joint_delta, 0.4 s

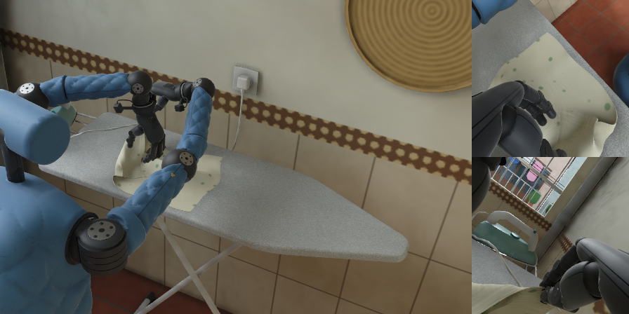R joints 107 6 -57 31 119 -77 -59, 715 -2 1006, 0 47 -88, 11 88 47, 0, tips 16 40 124, 24 52 125, 6 50 125, -13 47 121. L joints 125 -5 -90 58 111 -90 -23, 561 -62 956, 0 47 -88, -4 88 47, 46, tips 17 -15 124, 26 -78 125, 6 -78 124, -15 -78 121. Torso joints 176. Camera -645 -861 1930, 77 31 -56, 42 -91 7

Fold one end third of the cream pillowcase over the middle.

Rt505532485i498479490m500491495r500500500 L504493504500501498509499t500500500i500500500r500500500
